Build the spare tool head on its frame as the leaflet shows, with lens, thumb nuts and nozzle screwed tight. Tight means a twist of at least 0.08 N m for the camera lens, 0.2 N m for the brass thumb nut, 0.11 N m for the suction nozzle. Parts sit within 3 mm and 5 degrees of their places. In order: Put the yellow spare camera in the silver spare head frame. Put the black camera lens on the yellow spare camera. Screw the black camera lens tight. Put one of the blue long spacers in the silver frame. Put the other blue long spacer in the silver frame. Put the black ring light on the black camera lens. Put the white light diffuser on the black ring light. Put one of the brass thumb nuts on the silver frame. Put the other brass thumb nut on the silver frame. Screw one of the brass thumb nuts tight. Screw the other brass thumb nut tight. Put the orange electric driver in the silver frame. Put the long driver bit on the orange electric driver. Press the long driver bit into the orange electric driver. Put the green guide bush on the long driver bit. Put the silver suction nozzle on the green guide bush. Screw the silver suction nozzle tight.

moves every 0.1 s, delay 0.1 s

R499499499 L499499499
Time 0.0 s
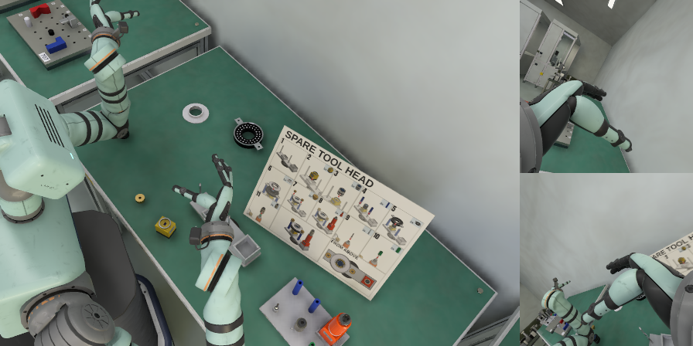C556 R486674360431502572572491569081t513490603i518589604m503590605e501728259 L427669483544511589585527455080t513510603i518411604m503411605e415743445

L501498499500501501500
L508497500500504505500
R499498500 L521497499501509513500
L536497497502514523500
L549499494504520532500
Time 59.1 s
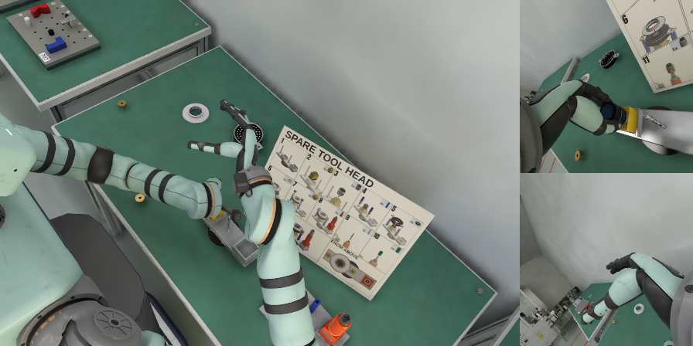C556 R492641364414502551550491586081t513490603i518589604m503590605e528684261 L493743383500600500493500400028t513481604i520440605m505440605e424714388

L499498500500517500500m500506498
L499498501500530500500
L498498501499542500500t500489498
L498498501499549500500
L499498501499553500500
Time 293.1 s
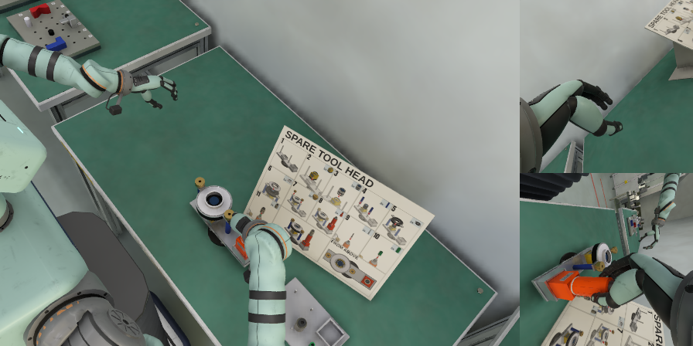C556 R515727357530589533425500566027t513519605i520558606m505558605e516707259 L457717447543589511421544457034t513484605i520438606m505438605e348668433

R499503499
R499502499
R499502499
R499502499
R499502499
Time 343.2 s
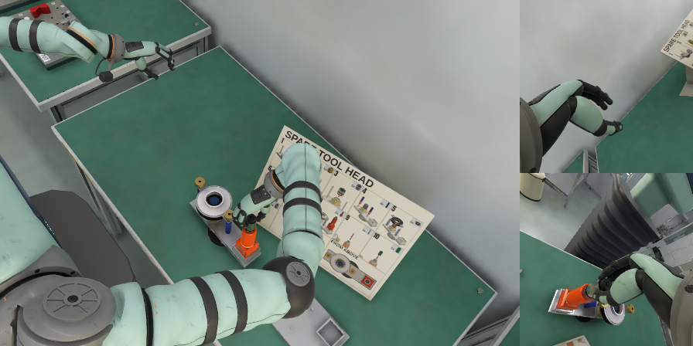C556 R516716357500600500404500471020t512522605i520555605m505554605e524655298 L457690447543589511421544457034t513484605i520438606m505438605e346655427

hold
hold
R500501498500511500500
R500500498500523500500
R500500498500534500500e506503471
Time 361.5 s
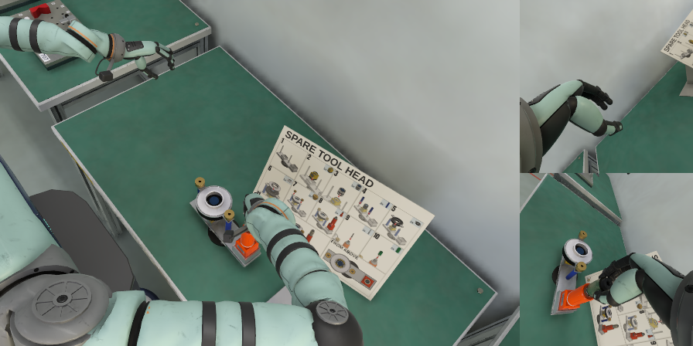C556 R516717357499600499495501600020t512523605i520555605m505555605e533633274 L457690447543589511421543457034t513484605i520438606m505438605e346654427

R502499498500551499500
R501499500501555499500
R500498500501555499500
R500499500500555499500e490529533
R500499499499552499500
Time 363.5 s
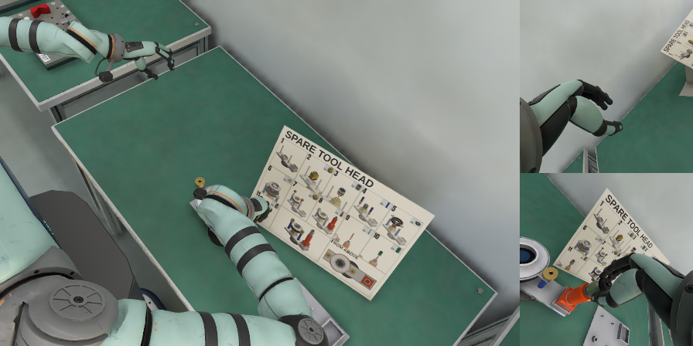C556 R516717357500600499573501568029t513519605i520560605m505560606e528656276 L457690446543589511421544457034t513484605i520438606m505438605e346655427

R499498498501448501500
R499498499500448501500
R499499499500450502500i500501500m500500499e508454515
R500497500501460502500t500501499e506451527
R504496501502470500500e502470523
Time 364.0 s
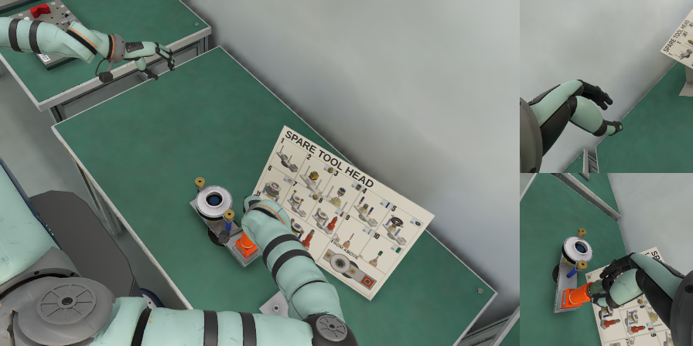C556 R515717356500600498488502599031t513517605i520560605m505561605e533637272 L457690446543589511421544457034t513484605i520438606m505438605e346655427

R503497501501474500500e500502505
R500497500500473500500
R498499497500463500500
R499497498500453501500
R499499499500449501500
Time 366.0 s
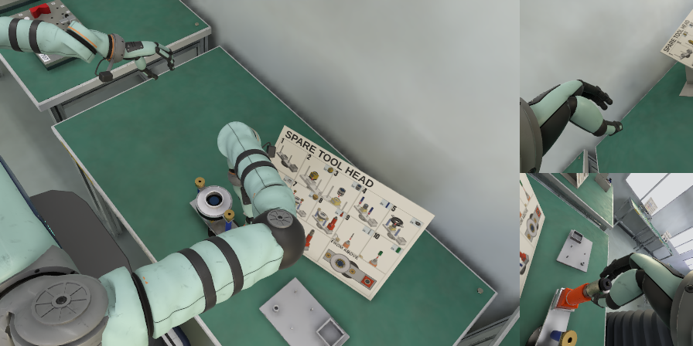C556 R516716357500600500531500405030t513518604i520561605m505561605e520646313 L457690446543589511421544457034t513484605i520438606m505438605e346655427

hold
hold
R500498498t500504500i500495500m500496500
hold
Ri500495500m500496500
Rt500503500i500495500m500496500
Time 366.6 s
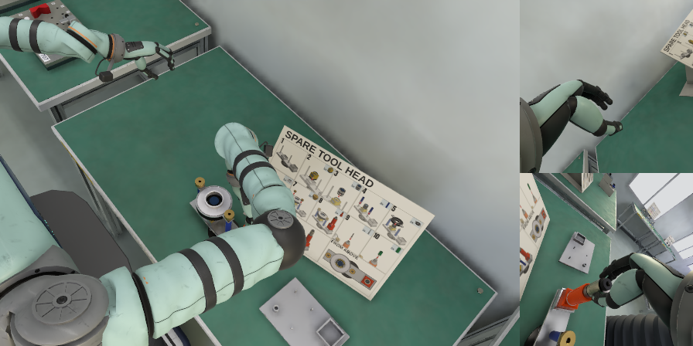C556 R516716357500600500533500406025t513521604i520558605m505558605e520646313 L457690447543589511421544457034t513484605i520438606m505438605e346655427

Rt500498500i500495500m500496500
Ri500499500m500496500
Rt500502500i500498499m501500500
Rt500508499i499498499m500500499
Rt501512498i499496499m500499499
Rt501508498
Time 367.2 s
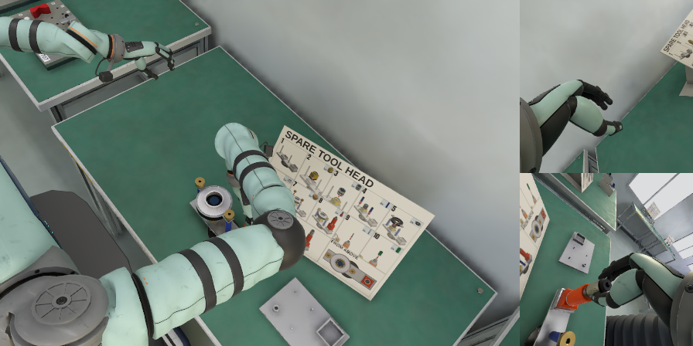C556 R516716357500600500533500406022t513521604i520555605m506555605e520646313 L457690446543589511421544457034t513484605i520438606m505438605e346655427

R500499499500506501500i499495499m500496499
R500499498500517501500
R499499498500530500500t501507499
R499499498500541500500
R499499498500549500500t501509498
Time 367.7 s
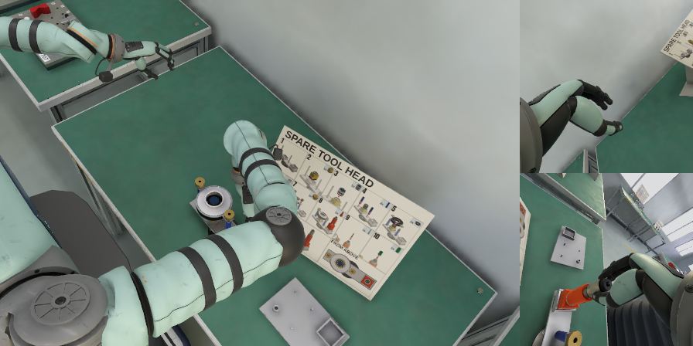C556 R516716357500600500508500400021t513522604i520554605m505555605e520645314 L457690447543589511421544457034t513484605i520438606m505438605e346655427

R500499498500553500500t501510498i500494499m500496499
R500499498501554500500t501511497
R500499498501554500500i499494498
R500499498501553500500t502511497e513500470
R500500498501554501500e514505464
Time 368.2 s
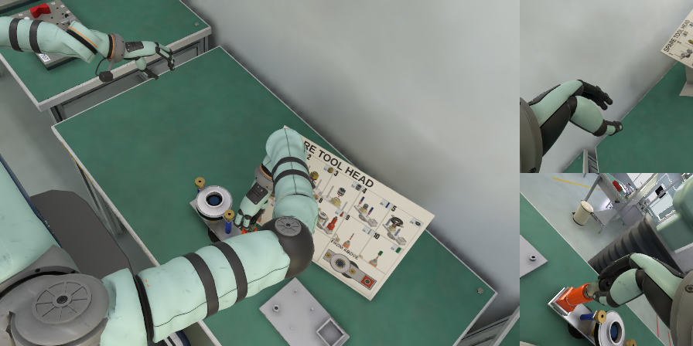C556 R516716357501600500421500439020t512522604i521554606m506555605e523645307 L457690447543589511421544457034t513484605i520438606m505438605e346655427

R500499499501554501500
R500499499501554500500
R500499499501554500500
R500499498501554500500
R500499498501554500500
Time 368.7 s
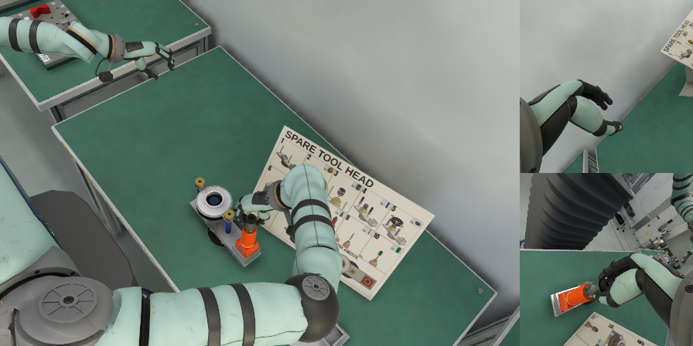C556 R516716357501600499407501536020t513522604i520554605m505555605e530645285 L457690446543589511421544457034t513484605i520438606m505438605e346655427

R501500499501553499500
R500500499501548499500e504467492
R498499498502538500500t503510498m499495498
R497499498501531501500e499504490
R498500499501531501500e496532478
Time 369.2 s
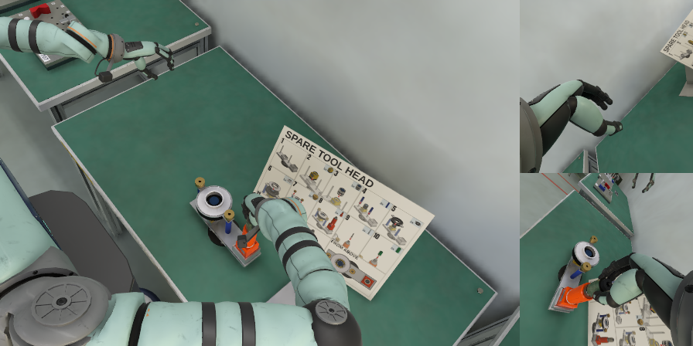C556 R516717357501600499472501596020t513523604i520554605m505555605e533633275 L457690446543589511421544457034t513484605i520438606m505438605e346655427

R500499498501541499500
R501499497500550499500
R501498499501554499500
R500499500501555499500
R500499500500556499500
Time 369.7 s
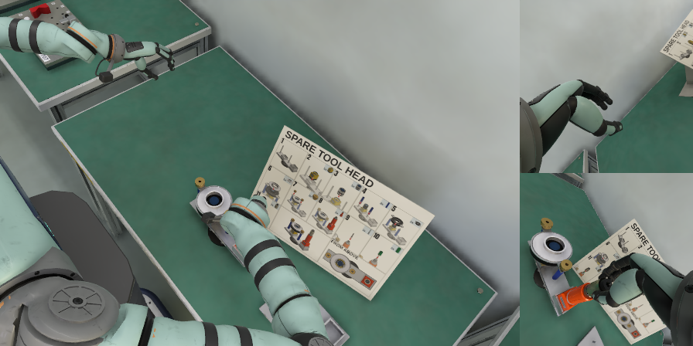C556 R516717357499600499550501586020t514522604i520554605m504554605e530651269 L457690446543589511421544457034t513484605i520438606m505438605e346655427

R499499499500554499500
R499499499499546498500e487523534
R499499498499536498500t500511497m501497499
R499499498499520499500
R499499498499507499500
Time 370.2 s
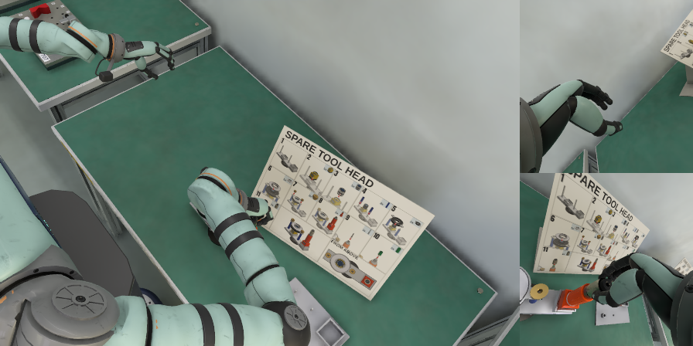C556 R516717357499600501599501514020t514522604i520554605m505554605e523665284 L457690447543589511421544457034t513484605i520438606m505438605e346655427

hold
hold
R500499499500498500500t501508498i499495499
R500499499500496500500t500503500i500498500m500499500
R499498498500491500500t500499500i500501500m500501500
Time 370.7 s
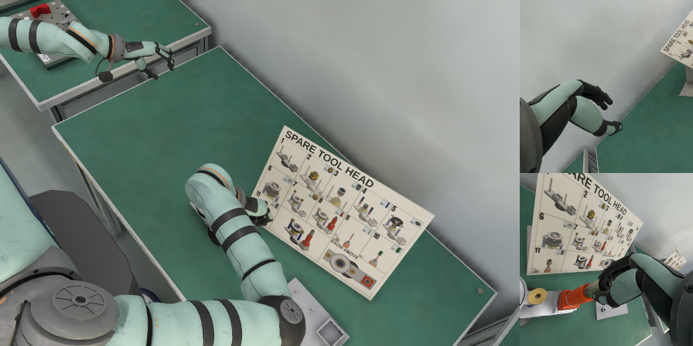C556 R516717357500600500600500508020t513522604i520554605m505555605e522666286 L457690446543589511421544457034t513484605i520438606m505438605e346655427

R499498498500484500500t500499500i500501500
R500499498500474500500t500499500i500502500m500502500
R500499498500465500500t500498500i500502500m500503500
R500499498500457500500t500497500i500503500m500504500
R500499498500451501500e512471470
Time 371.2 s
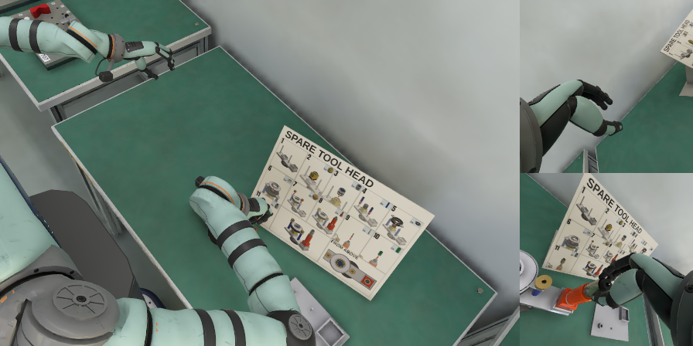C556 R516717357500600500589500546025t513520605i520556606m505557605e525662278 L457690447543589511421544457034t513484605i520438606m505438605e346655427

R500498499500448501500t500499500i500503500
R499498499500448501500m500501500
R499497499501449501500
R499498499501450502500e509455512
R500497500501457502500
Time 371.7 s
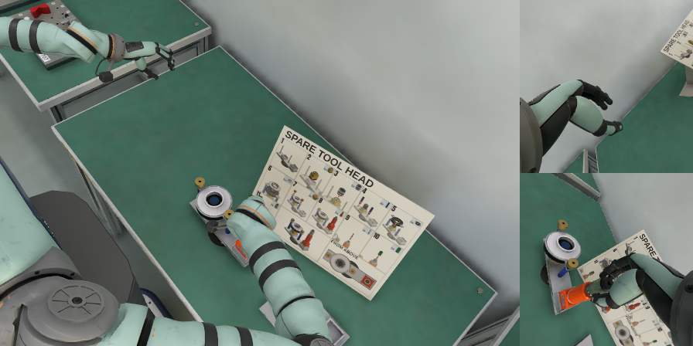C556 R516717356501600498514501599030t513518605i520560606m505560605e531646267 L457690446543589511421544457034t513484605i520438606m505438605e346655427

R504496501501466500500e503479516
R502498501500468500500e499511504
R499498499500462501500
R499498498500454501500
R499498499500449501500
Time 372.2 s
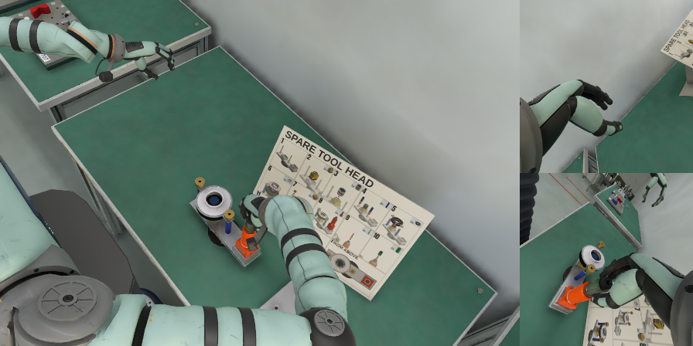C556 R516717357501600499444501583030t513518605i520560606m505560605e532641274 L457690447543589511421544457034t513484605i520438606m505438605e346655427

R499498500500448501500
R499498500500449500500e494507543
R498498500500448499500
R498499500499448499500
R499498499499448499500
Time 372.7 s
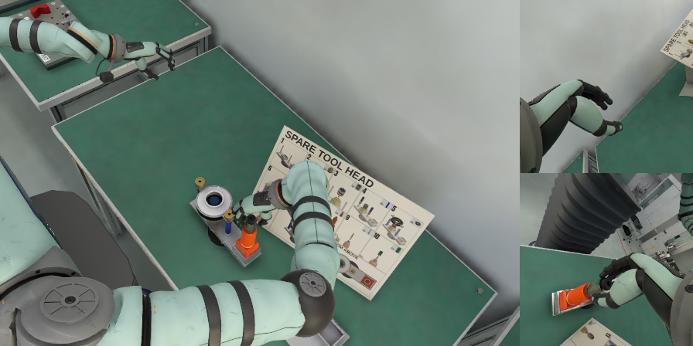C556 R516717357499600501400499501030t513518605i520560606m505560605e529648292 L457690447543589511421543457034t513484605i520438606m505438605e346655427

R500498498499448499500e485496540
R500499498499448498500
R500499499500449498500
R501499499500449498500
R501498498499448498500e493495515
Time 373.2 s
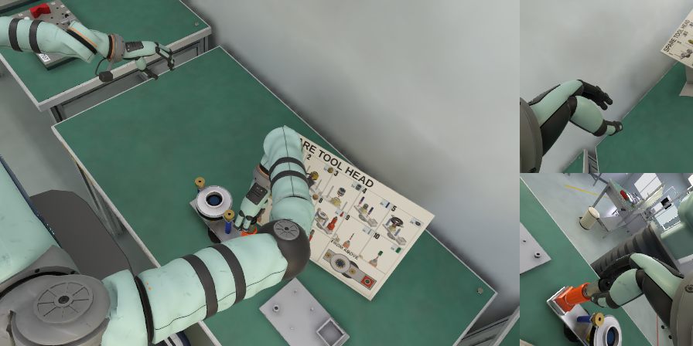C556 R516717357498600501443500418030t513518605i520560606m505560605e521647310 L457690447543589511421544457034t513484605i520438606m505438605e346655427

R501498498500448498500
R500499498500455498500
R500498499500464499500
R500498499500478499500
R500499499500492499500
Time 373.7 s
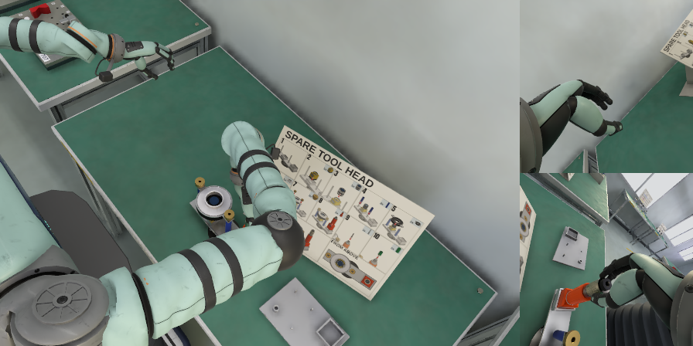C556 R516716357499600500526500403030t513518605i520560606m505560605e520647312 L457690447543589511421544457034t513484605i520438606m505438605e346655427

hold
hold
Rt499502500i500498500m500499500
Rt499505500i500494500m500495500
Rt500505500
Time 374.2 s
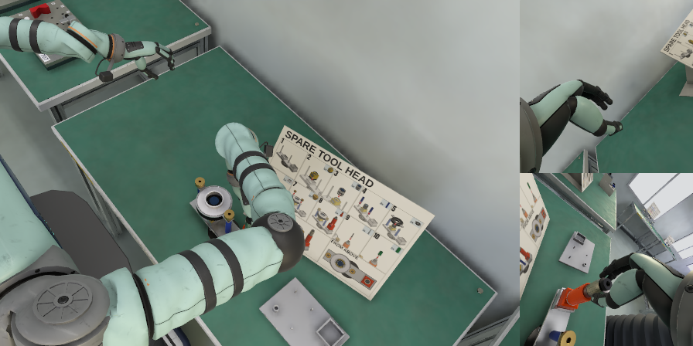C556 R516717357500600500533500406029t513519605i520559606m505560605e520648312 L457690447543589511421544457034t513484605i520438606m505438605e346655427

Rt500505500i500494500m500495500
Rt501500500i500498500m500495500
Rt500502499i499497499m500499499
Rt501507499i499496499m500498499
Rt501511497i499495498m500497498
hold
R500499498500508500500t501510497i499494498m500496498
R500498498500520500500m500495499
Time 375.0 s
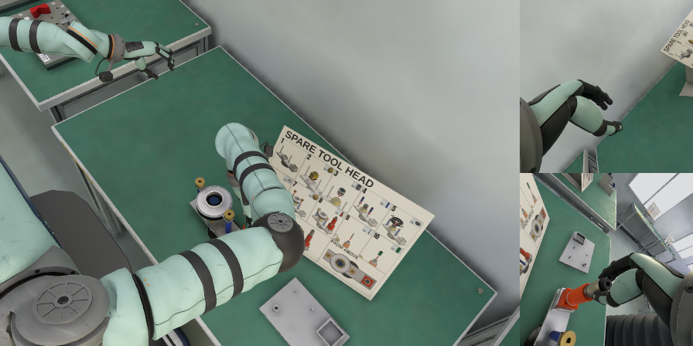C556 R516717357500600500533500406020t513523604i520555605m505555605e520648312 L457690447543589511421544457034t513484605i520438606m505438605e346655427

R499498498500533500500t501510498
R499499498500543500500t501511498i499494499
R500499498501550500500
R500499498501553500500
R500499498500554500500i499493498
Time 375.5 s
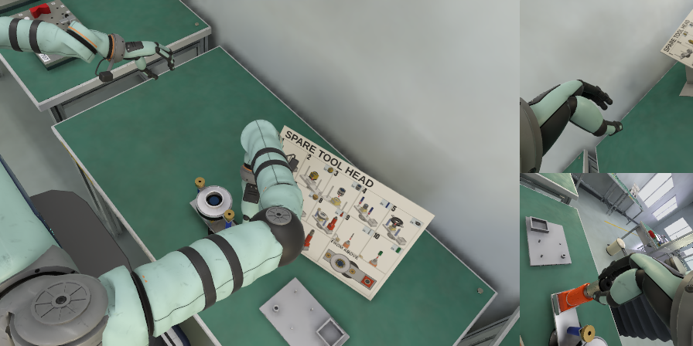C556 R516717357500600500467500405020t512522604i520554606m506555605e520646313 L457690447543589511421544457034t513484605i520438606m505438605e346655427

R500499498500554501500t502512497m499495498
R500499498501554501500
R500499499501554500500e514500462
R500499499501554500500
R499499498501554500500
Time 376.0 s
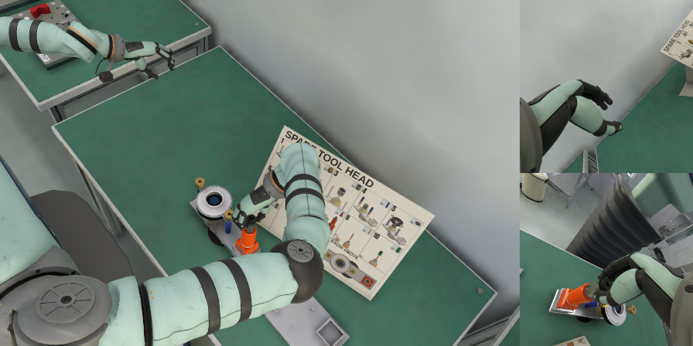C556 R516717357501600499402500479020t512522605i521554605m505555605e527646299 L457690446543589511421544457034t513484605i520438606m505438605e346655427

R500499498501554500500e510493456
R500499499501554500500
R500499499501553500500
R500499499501553499500
R500499499501546499500e504460497
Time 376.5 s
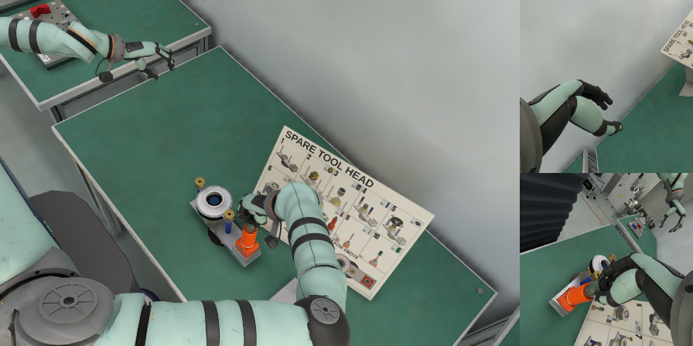C556 R516717357501600498432502573019t512522605i521554605m505555605e532641277 L457690446543589511421544457034t513484605i520438606m505438605e346655427

R498499498502534501500e502470503
R497499498501527501500e500502489
R498499498501526500500e497530479
R500500498501534500500
R501499497500546499500
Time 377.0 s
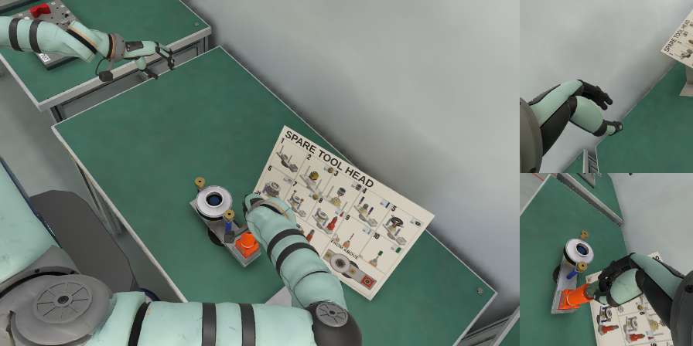C556 R516717357499600499492501600019t512523604i521554605m505555605e533636272 L457690447543589511421544457034t513484605i520438606m505438605e346655427

R501499498500554499500t503511497
R500499500501556499500
R500499500501555498500
R500499499500555498500
R500499499499549499500e488525536
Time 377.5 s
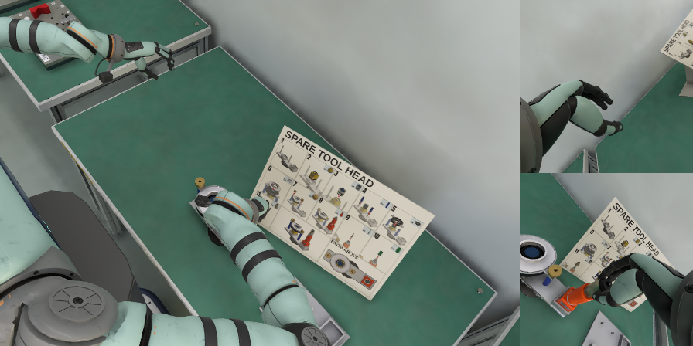C556 R516717357498600500577501563020t513522604i521554605m505555605e528656274 L457690446543589511421544457034t513484605i520438606m505438605e346655427

R499499499499539499500
R499498498499525499500
R499498498499510499500
R500499498499502499500
hold
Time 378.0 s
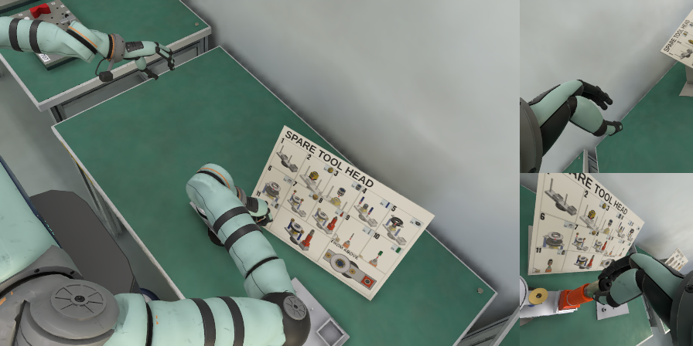C556 R516717357499600501600501508020t513522604i521554605m505555605e524664287 L457690447543589511421544457034t513484605i520438606m505438605e346655427

hold
Rm500496499
R499498499500499500500t501505499i499497499m500498499
R499498499500497500500t500499500i500501500m500500499
R500499498500491500500m500501500
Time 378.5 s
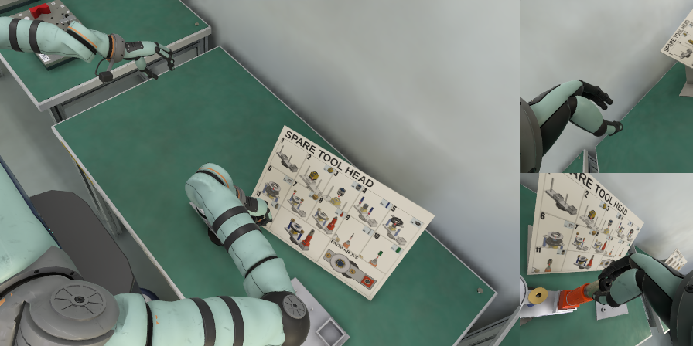C556 R516717357500600500600500509020t513522604i521554605m505555605e523664287 L457690447543589511421544457034t513484605i520438606m505438605e346655427

R500498498500484500500t500499500i500502500m500502500
R499498498500474500500t500498500i500502500m500503501
R500499498500465500500t500497500i500503500m500504500e509484474
R500499498501457500500t500496500i500503500
R500499498501451501500t500498500i500504500
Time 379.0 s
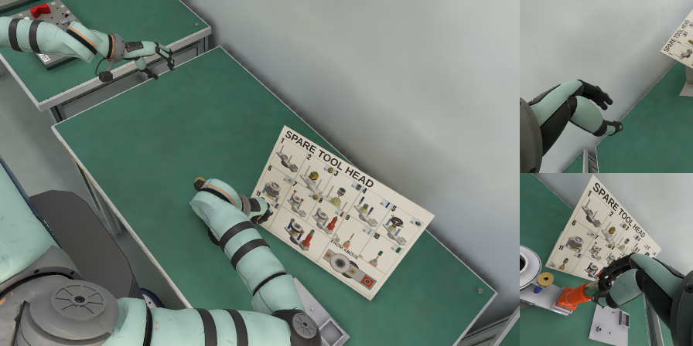C556 R516717357500600499585500553027t513519605i521557606m505558605e526660279 L457690447543589511421544457034t513484605i520438606m505438605e346655427

R500499498500448501500m500501500
R500498499500448501500t500501500m500501500e509466484
R499499499500448501500
R498498499501450502500i499500500e509452514
R499497500501459502500
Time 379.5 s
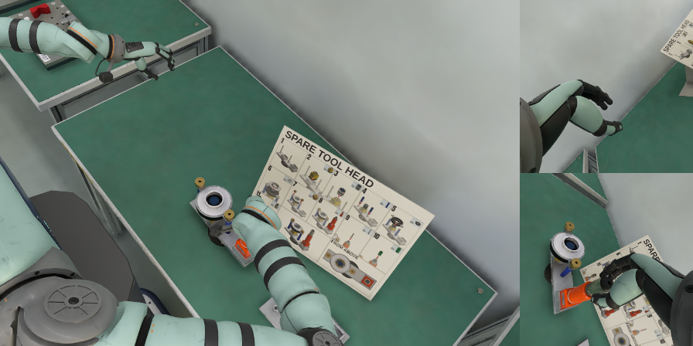C556 R515718356500600498504502600030t513518605i521561606m505560605e531644269 L457690446543589511421544457034t513484605i520438606m505438605e346655427

R503496501501469500500e503473518
R503497501500473500500e500505504
R500498499500469501500
R499497498500459501500m501500500
R498499498500451501500
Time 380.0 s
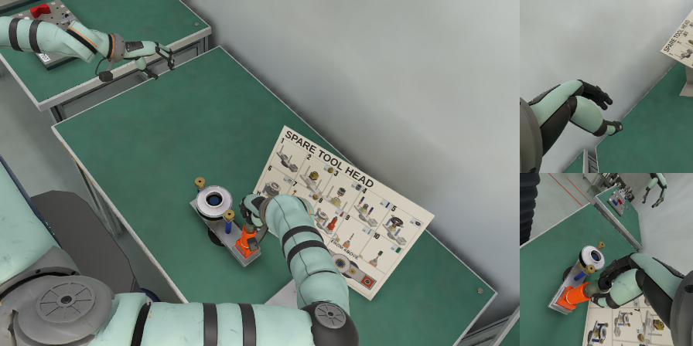C556 R516717357501600499444501583030t513518605i520561606m505560605e533637275 L457690447543589511421544457034t513484605i520438606m505438605e346655427

R498499499500448501500
R499499500500452500500e494510537
R499498501500460500500
R499498500500472500500
R499499498499486499500
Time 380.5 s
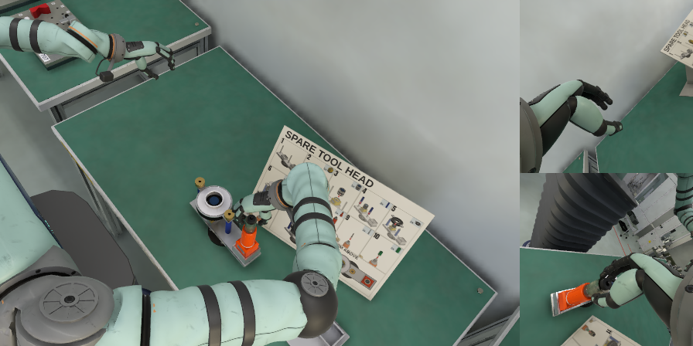C556 R516717357499600501401499513030t513518605i520561606m506560605e530646289 L457690447543589511421543457034t513484605i520438606m505438605e346655427

hold
R500499498
hold
Rt500505500i500495500m500496500
hold
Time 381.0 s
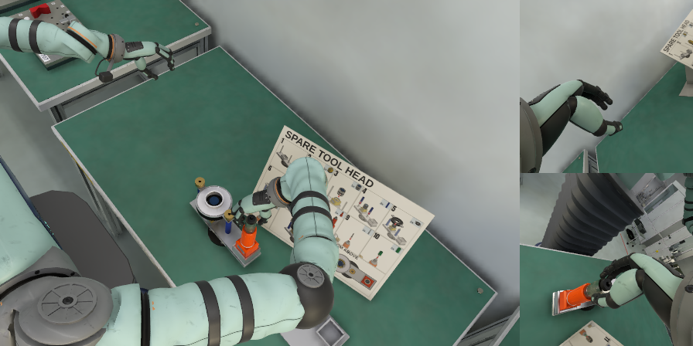C556 R516717357500600500400500506030t513518605i520561606m506560605e529646292 L457690446543589511421544457034t513484605i520438606m505438605e346655427

Rt500505500i500494500m500496500
Rt500505500i500494500m500496500
Rt499500500i500499500m500495501
Rt500502499i500498499m499500500
Rt500507498i500496499m499499499
Rt501512497i499495498m499497498
R500499499500504500500t501509498m500497498
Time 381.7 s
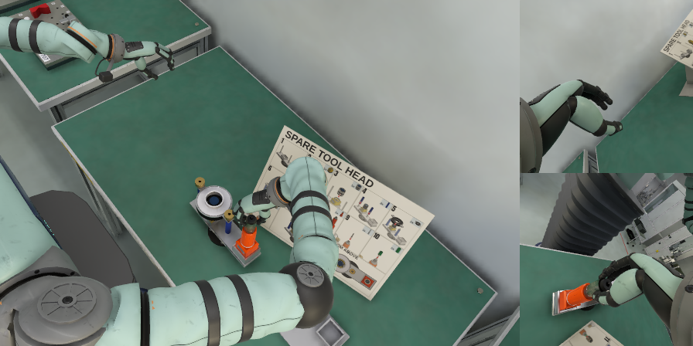C556 R516717357500600500400500506021t513522604i520555606m505556605e529646292 L457690446543589511421544457034t513484605i520438606m505438605e346655427

R500499499500514500500m500496499
R499499499501526500500i499495499
R499499498501538500500t501508498e506494470
R500499498500546500500t501509498i499494499
R501499499500550500500t501511497m500496498
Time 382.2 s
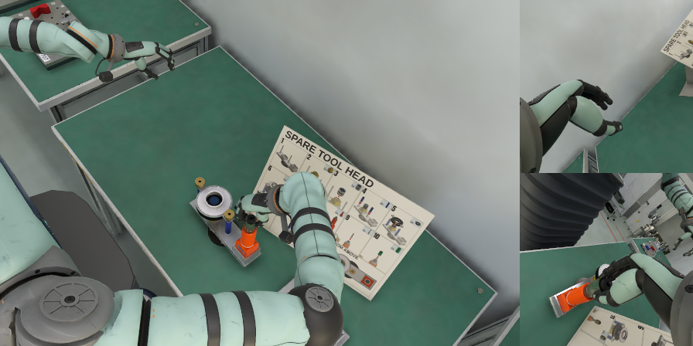C556 R516717357501600499413501550020t513523604i520555605m505556605e531645283 L457690446543589511421544457034t513484605i520438606m505438605e346655427

R500499499501548500500m500495498
R500499499501538500500i499494498e503473494
R500499500501530500500e502467509
R499499499501526500500
R497500498500527501500e500508488
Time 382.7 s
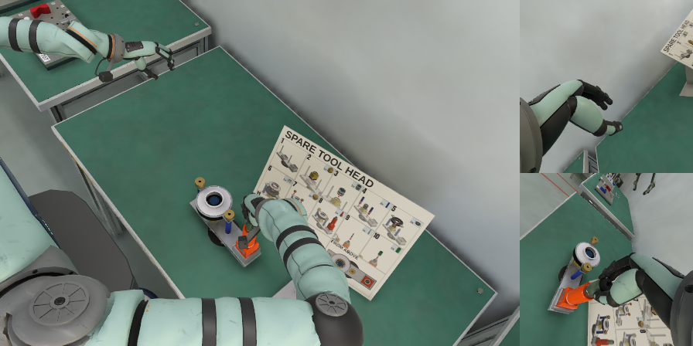C556 R516717357501600499470501595020t512523604i520555605m505556605e533632276 L457689446543589511421544457034t513484605i520438606m505438605e346654427

R498500498500535501500e496545471
R502499498500542499500
R504497498501541498500
R502498500501535498500t504511497
R501498500501530499500
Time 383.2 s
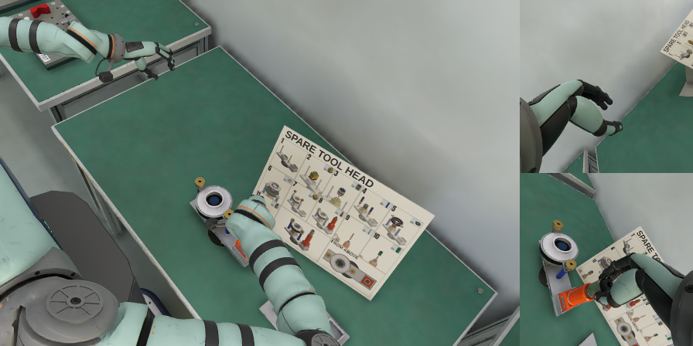C556 R516717357499600499535501594020t510523604i520554605m505556605e531646269 L457690446543589511421544457034t513484605i520438606m505438605e346655427

R500498500500525499500
R500498499500516499500
Rt506511498i499495499
hold
R500499498
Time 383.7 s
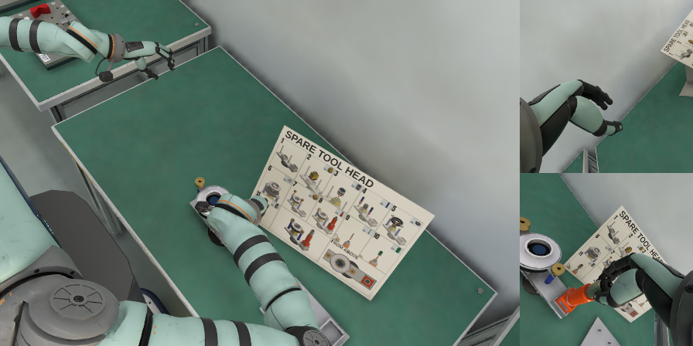C556 R516717357500600500562500579020t512523604i520554605m505556605e529653271 L457690447543589511421544457034t513484605i520438606m505438605e346655427

Rt504513497i499494499m500493498
Rt505520493i498491497m500490495
R500499499500501500500t505522492i498489497m499488495
R500499499500510500500t505523492i498489496m499487495
R500499499500519500500
R500499498500523500500
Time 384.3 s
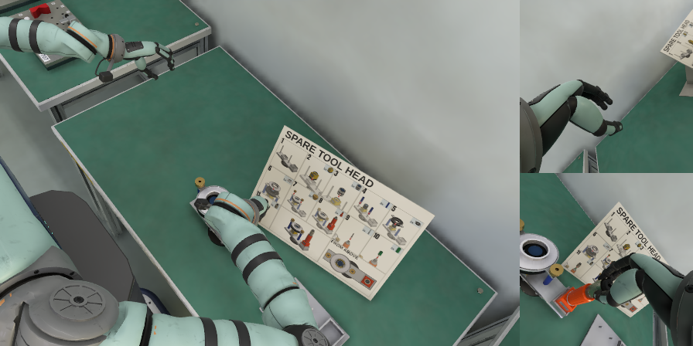C556 R516717357500600500569500572018t512524604i520553605m505556605e529654272 L457690446543589511421544457034t513484605i520438606m505438605e346655427

R500498498500523500500
R500498499500515499500
R500499498500506499500
Rt497517493i499493498m500485493
Rt495514494i499494498m500488495
